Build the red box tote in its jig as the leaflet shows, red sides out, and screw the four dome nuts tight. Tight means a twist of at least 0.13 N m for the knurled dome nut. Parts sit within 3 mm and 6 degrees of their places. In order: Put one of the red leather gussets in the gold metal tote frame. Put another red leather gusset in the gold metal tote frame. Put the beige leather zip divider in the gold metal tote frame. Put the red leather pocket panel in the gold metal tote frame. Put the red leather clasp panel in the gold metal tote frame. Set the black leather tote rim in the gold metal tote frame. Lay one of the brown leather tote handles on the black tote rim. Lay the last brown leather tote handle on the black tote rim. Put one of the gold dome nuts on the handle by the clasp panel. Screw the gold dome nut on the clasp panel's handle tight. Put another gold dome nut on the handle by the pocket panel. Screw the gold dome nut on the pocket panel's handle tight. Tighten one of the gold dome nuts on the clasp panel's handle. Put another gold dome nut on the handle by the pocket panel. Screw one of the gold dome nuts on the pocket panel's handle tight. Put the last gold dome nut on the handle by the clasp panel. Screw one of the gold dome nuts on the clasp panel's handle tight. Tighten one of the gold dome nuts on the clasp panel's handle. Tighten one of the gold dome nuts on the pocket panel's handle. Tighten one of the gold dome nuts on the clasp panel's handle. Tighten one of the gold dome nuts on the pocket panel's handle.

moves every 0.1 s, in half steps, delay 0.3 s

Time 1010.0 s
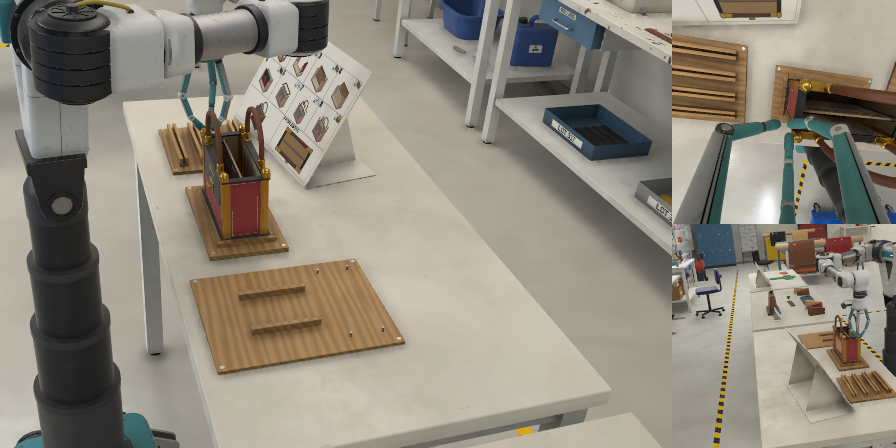C531 R448687643504600497490497401015t500488700i511506700m492514700e490603571

Rm497503501
Rm496502501
Rm496501501
Rt500499500m496500501
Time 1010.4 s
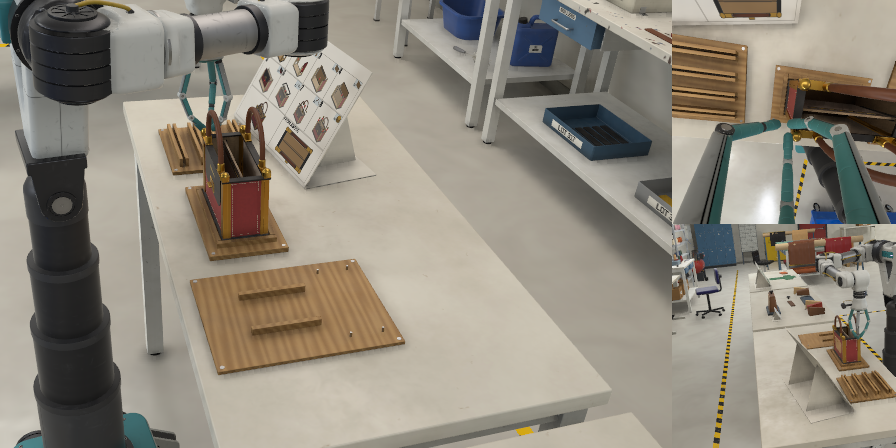C531 R448687643504600497490497401014t500488700i511506700m491512700e490603571

R498496498502500500500t500494500i505503500m491503501
R498490498502502500500t500492500i507504500m490504500
R498480498t500493500m494501499
R498468498502504500500m500498499
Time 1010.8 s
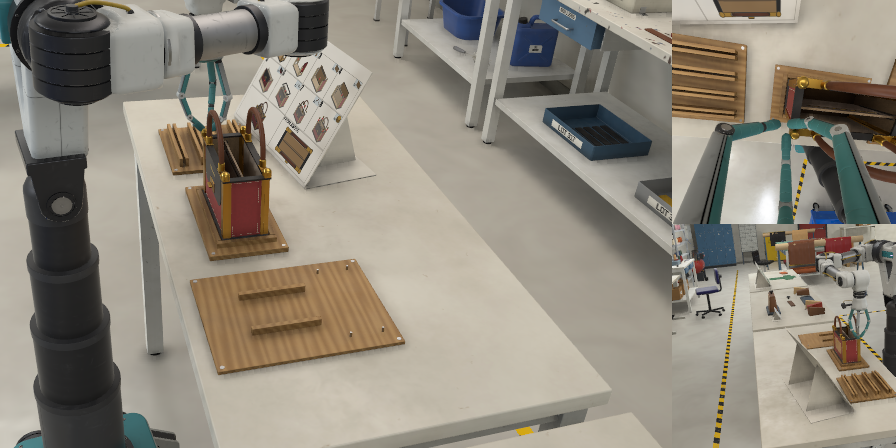C531 R448687642504600497490497401015t500487700i511506700m488511700e490603571

R496456500502504502500m502497499
R496442500504504502500m502498500
R496430500
R498420500504504500500
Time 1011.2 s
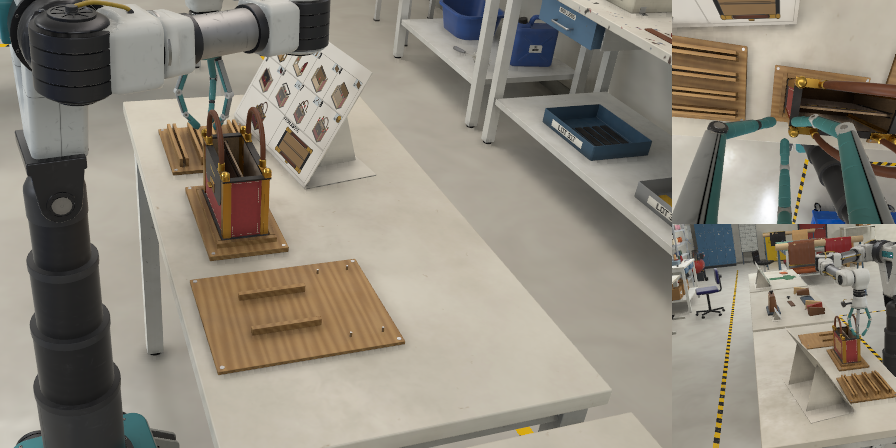C531 R448684642504600497489498401030t500479700i517510700m480513700e490602571

R498414496
R499410492502504500500
R503416478502504502500
R509428459
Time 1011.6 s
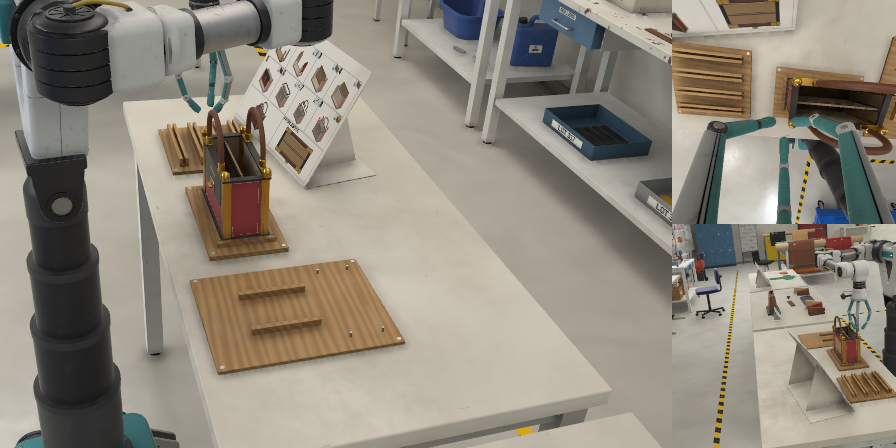C531 R448674642503600499487500401029t500479700i518510700m482511700e491597570

R516446439502504502500e539484449
R521466424
R522484416502504500500
R524494414502504500500
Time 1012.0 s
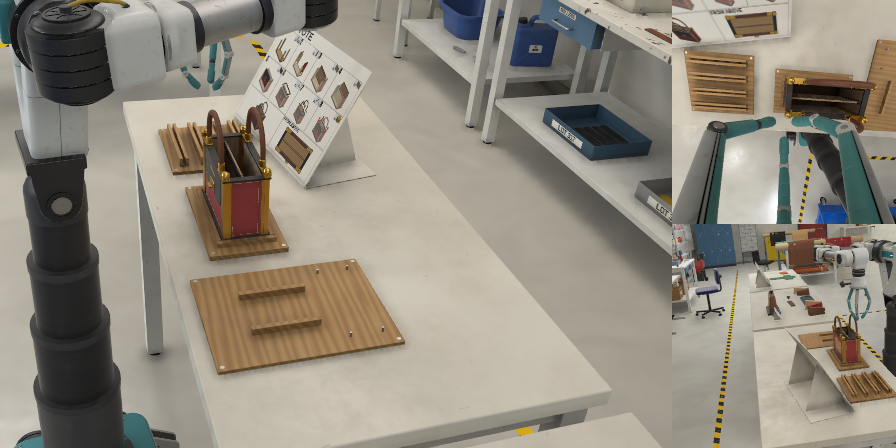C531 R448661640502600501485501401029t500479700i518510700m482511700e494590567

R524498414502504502500
R524498414502504502500
R524500414
R524500414500504500500
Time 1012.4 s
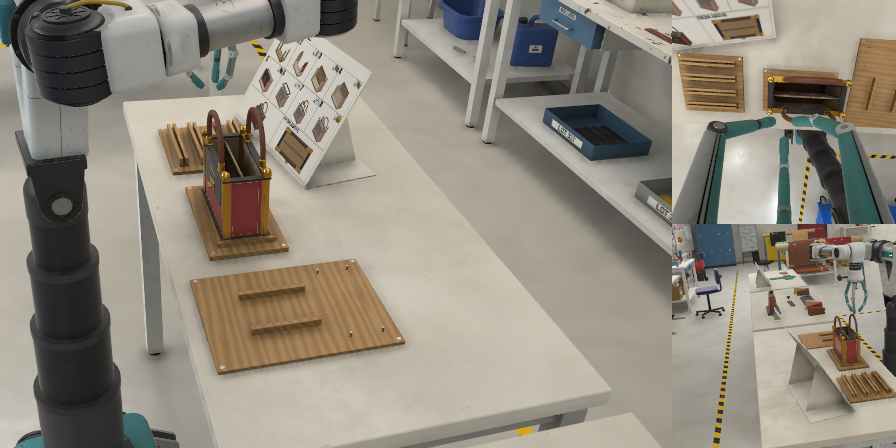C531 R452657627502600503483503402029t500479700i518510700m482511700e501589556

R524498414500504500500
R524498414500504500500
R524502416502504502500
R522508416
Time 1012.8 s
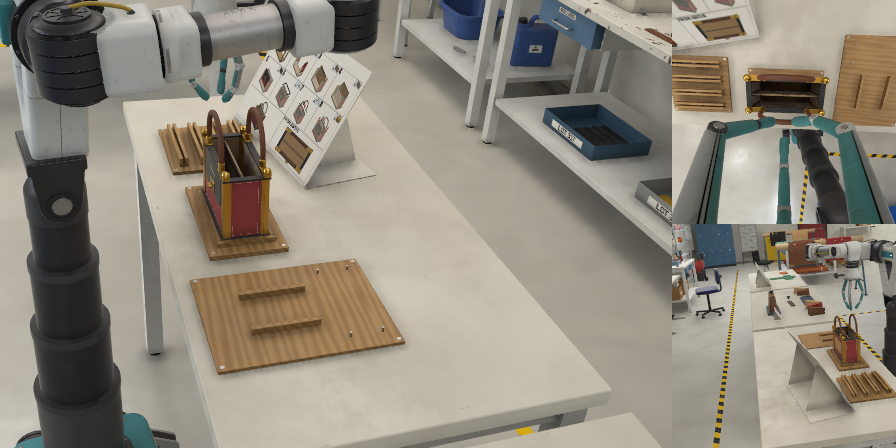C531 R457657613501600505481505402029t500479700i518510700m482511700e508590543

R521524424502504502500
R516542435
R509562455500504500500
R502576476500504500500
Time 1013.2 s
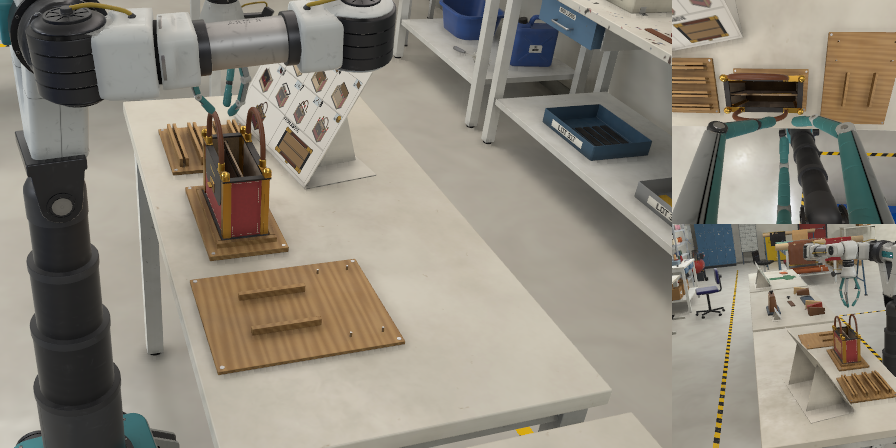C531 R461657599501600506479506402029t500479700i518510700m482511700e513591528

R497580490502504500500
R498576498
R496568500502504502500
R496556502
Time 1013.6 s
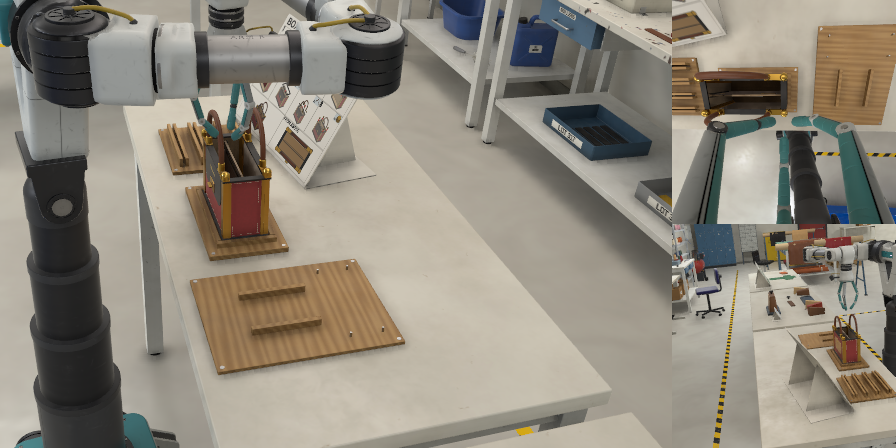C531 R464666590501600507477507403029t500479700i518510700m482511700e515597518

R496544502502504502500
R498530502504504500500
R498518502
hold
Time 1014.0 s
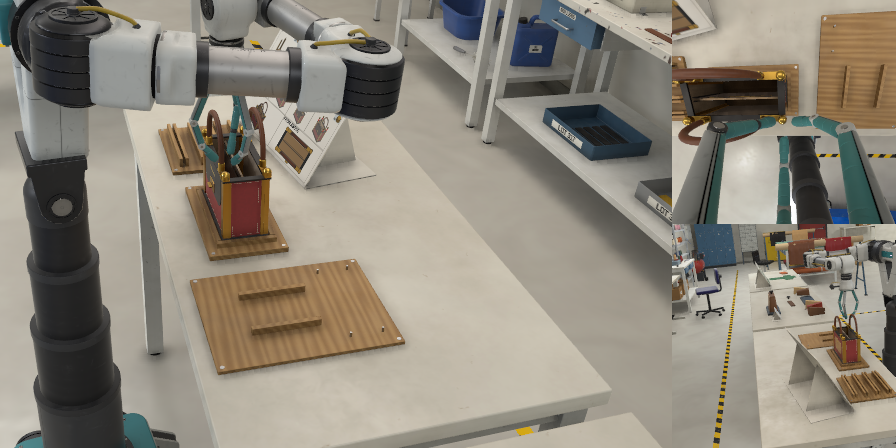C531 R464678590500600508475508404029t500479700i518510700m482511700e516604517

hold
hold
R496500500
R494506502
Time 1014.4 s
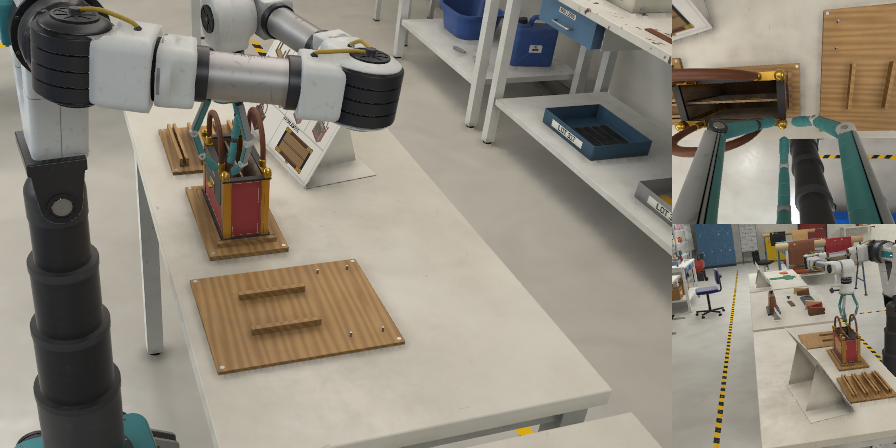C531 R464682590500600510473509404029t500479700i518510700m482511700e515607516

R494514502
R492520505
R492524507
R492524507
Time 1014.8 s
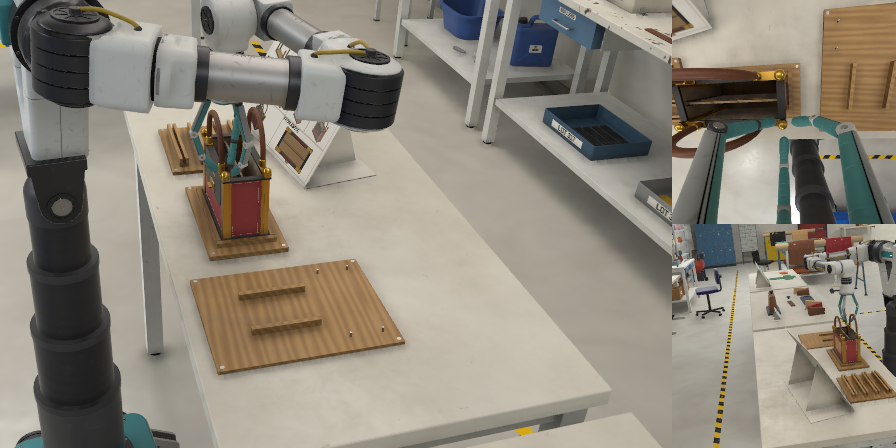C531 R464683590500600510473509404029t500479700i518510700m482511700e515607516

R494520506
R496514504
hold
hold
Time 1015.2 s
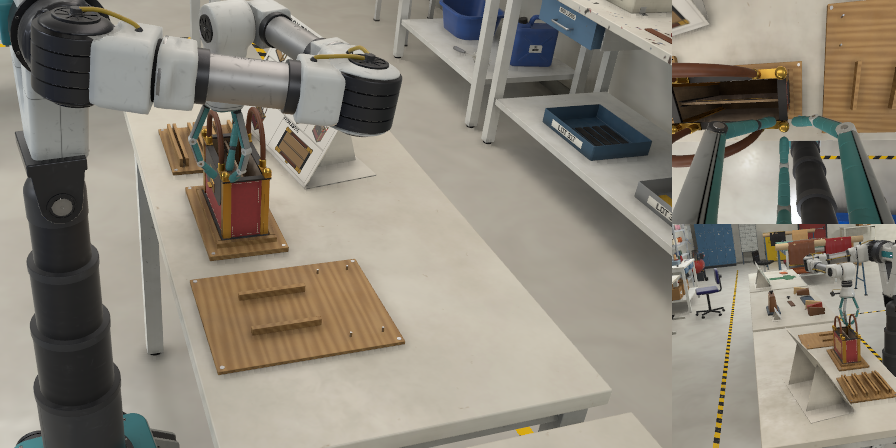C531 R463687591500600510473509404029t500479700i518510700m482511700e515610517

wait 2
R496498500t500501500i498499500m502499500
R494498500500502500500t500505499i493496498m507496498
Rt500502500i498499500m502498500
Rt500505500i496498500m504497500
R496498500500502500500t500499500i501501501m503498501
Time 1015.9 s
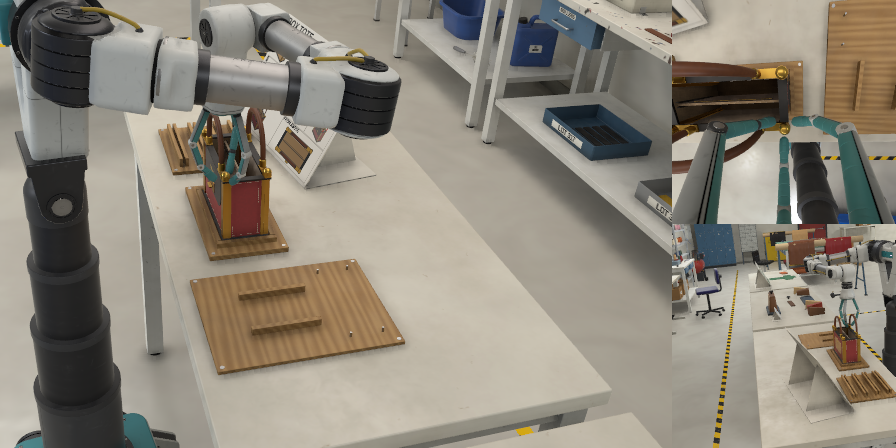C531 R463688591500600510473509404029t500479700i517510700m482511700e515611517

Rt500501500i499499500m501499500
Rt500506498i493496498m506497498
R496500502500502500500t500510497i488493495m510494495
Rt500510497i486493495m512494495
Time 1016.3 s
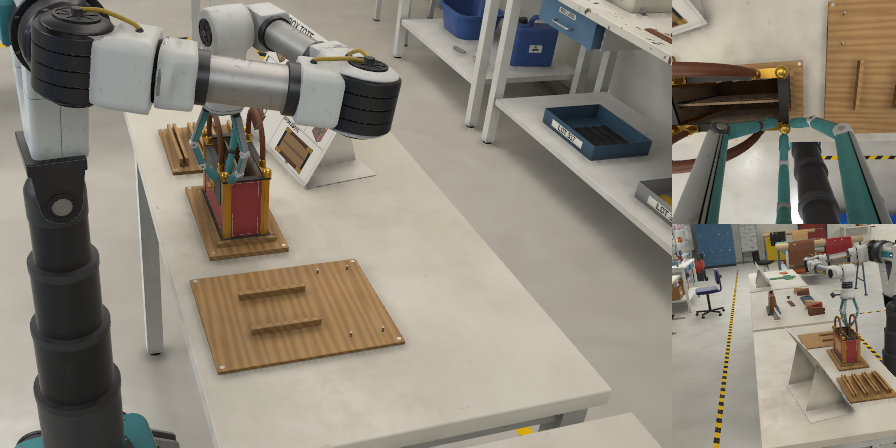C531 R463688591500600510472509404020t500482700i514508700m487507700e515611517

R496498502500502500500t500505499i489494496m509496497
Rt500503499i491496497m506497498
hold
Rm507497498
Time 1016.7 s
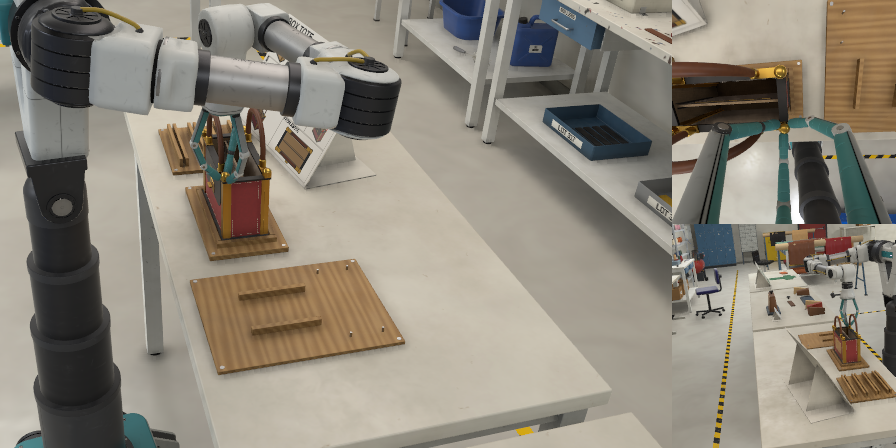C531 R463688591500600510471509405013t500487698i512506699m489506698e515611517

Ri490496497
Rt500504499
Rm508496497
Rt500508498i485493494m513493495
Rt500509497i483492493m515492494
R496500502500512500500t500510497i482491493
R496500502500530502500
R496498502500536502500i481492493
Rt500510496i480492492m516491493
Rt500511496i477492491m517489492
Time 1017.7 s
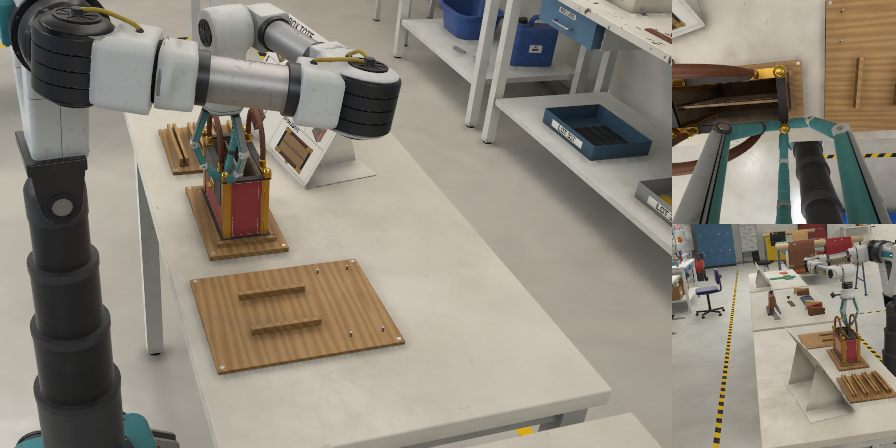C531 R463688591500600510468509406012t500488698i513506699m490506699e515611517

R496498500500504500500
Ri476493491
Ri477494491m516488492
R496498502500504500500
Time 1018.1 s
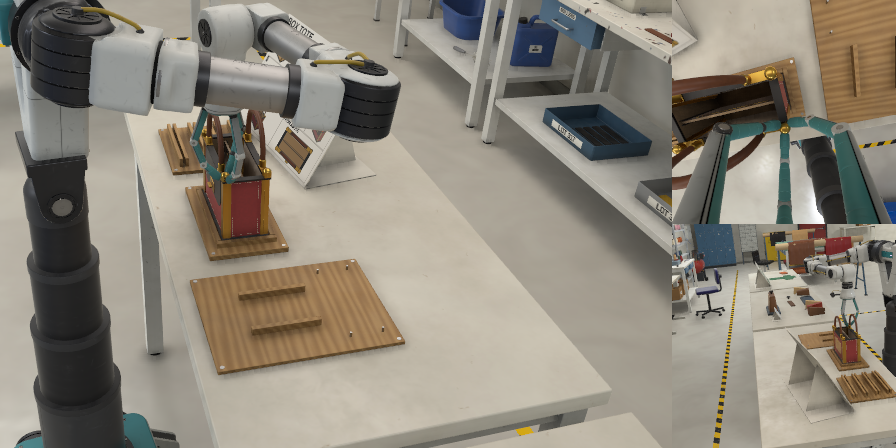C531 R463688591501600510455509411012t500488698i513505699m491507698e515612517

R496498502500520502500
R498498502500534502500i479489492m515489493
R498498502500532502500e501500492
hold
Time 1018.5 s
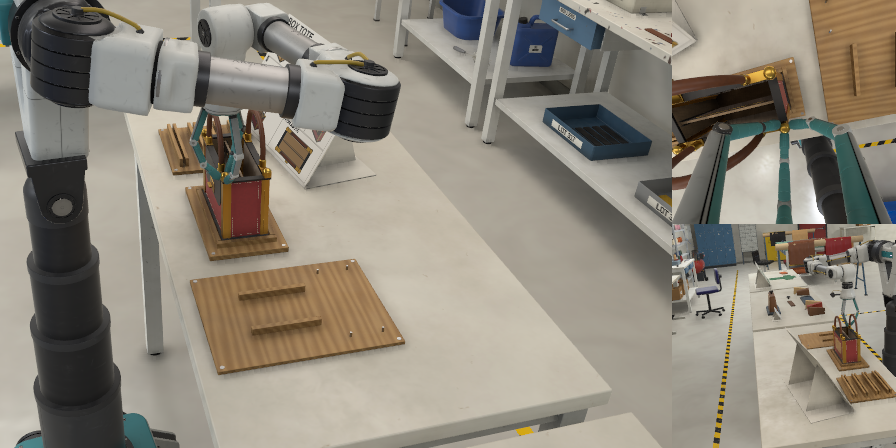C531 R462688591501600510454509412012t500488698i511508699m491506698e515612517

hold
R498498500500504500500
Ri478491491m513487493
hold
